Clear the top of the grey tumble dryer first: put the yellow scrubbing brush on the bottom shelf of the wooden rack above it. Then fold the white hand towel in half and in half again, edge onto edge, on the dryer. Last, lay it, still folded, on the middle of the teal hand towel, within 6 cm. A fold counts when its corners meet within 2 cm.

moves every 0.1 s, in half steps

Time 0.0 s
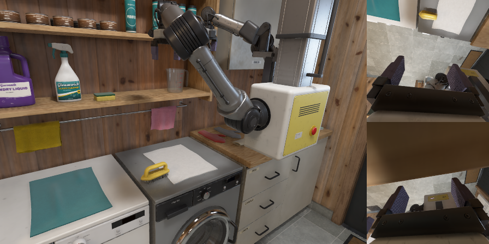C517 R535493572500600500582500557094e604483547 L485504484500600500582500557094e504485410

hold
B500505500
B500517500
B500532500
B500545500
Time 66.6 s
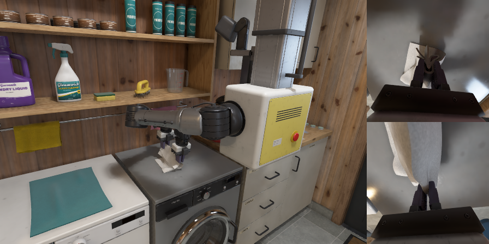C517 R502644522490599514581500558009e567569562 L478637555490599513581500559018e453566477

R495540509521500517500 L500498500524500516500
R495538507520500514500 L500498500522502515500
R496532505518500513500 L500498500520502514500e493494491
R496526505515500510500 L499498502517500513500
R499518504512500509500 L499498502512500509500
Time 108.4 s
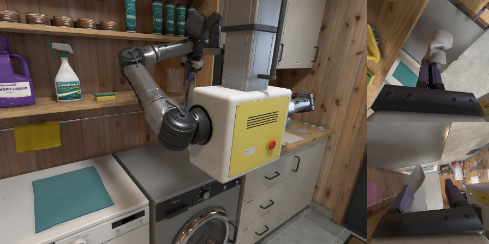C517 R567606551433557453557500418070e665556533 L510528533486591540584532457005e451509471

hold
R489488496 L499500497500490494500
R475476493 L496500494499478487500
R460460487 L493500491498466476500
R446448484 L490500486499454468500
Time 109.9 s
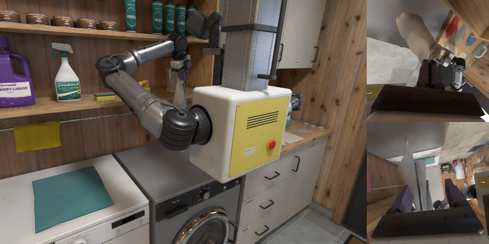C517 R544584543433558454557500418070e654555543 L504529522521591535551459576005e434517461

L487502482475446452500
R500500500 L489500483475446452500
L489500483475444452500
L487498484475444452500e465520463
L487498484475448452500e465520461
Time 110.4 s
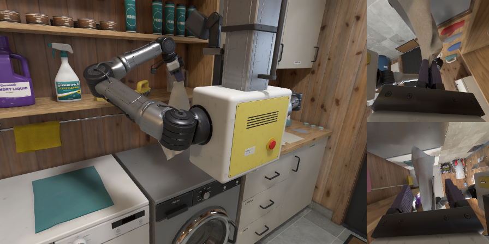C517 R544583544433558454557500418070e654555543 L500529518544584533487470595005e425524453

L488498487476450455500
L489500489480456462500
L490500492484464468500
L494498493490474477500e485492466
L496498494493482485500e492460459
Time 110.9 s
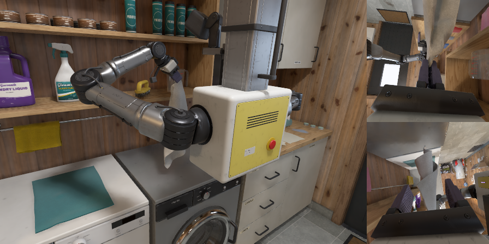C517 R544584544433558454557500418070e654555543 L498529515557572539448495585005e418527443

L497500497495490492500e497462469
hold
hold
hold
hold
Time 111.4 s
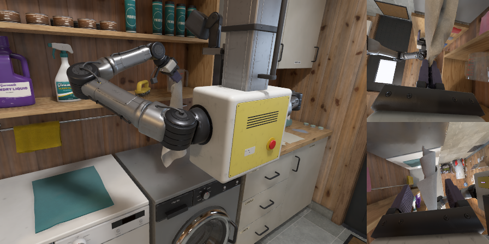C517 R544584544433558454557500418070e654555543 L498529514558571540443500582005e418523439

hold
hold
hold
hold
hold
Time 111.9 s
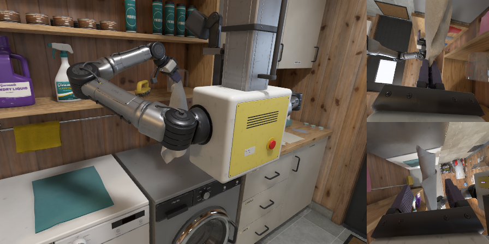C517 R544584544433558454557500418070e654555543 L498529514558571540443500582005e418523439

hold
hold
hold
hold
hold
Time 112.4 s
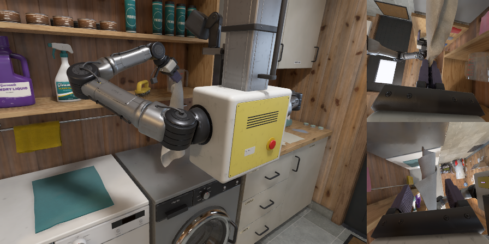C517 R544584544433558454557500418070e654555543 L498529514558571540443500582005e418523439

hold
hold
hold
hold
hold
